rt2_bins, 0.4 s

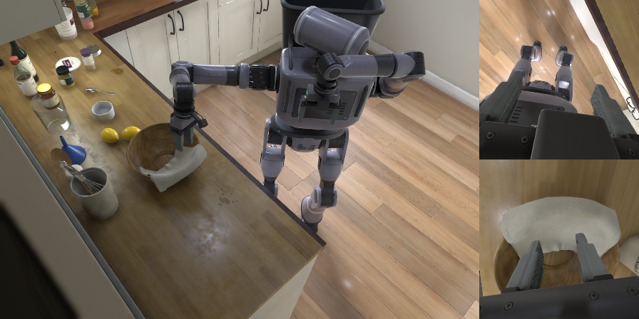R 363 -503 193, 20 -6 -98, 87 -44 21, 44. L 337 -58 332, 0 0 -100, 0 -100 0, 94. Camera 1218 -273 1193, -62 -2 -78, -7 100 2

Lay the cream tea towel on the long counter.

0 109 160 115 135 156 200 143 128 128 128 128 128 128 0
